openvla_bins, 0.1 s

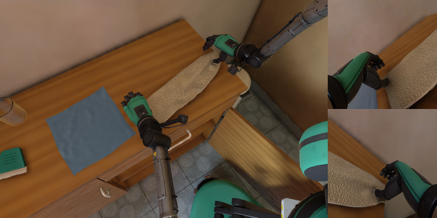R 193 -230 861, -29 10 95, -59 -81 -9, 47, tips 15 13 124, 21 74 125, 4 75 125, -13 75 122, -27 76 109. L -89 -9 756, -21 2 98, 42 91 7, 41, tips 15 -19 124, 21 -74 125, 4 -75 125, -12 -75 122, -28 -77 109. Camera 1518, -1 -44 -90

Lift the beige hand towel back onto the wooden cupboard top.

130 131 123 121 133 125 121 128 129 128 128 128 128 128 128 128 128 128 128 128 128 128 129 130 124 123 130 127 109 128 128 128 128 128 128 128 128 128 128 128 128 128 128 128
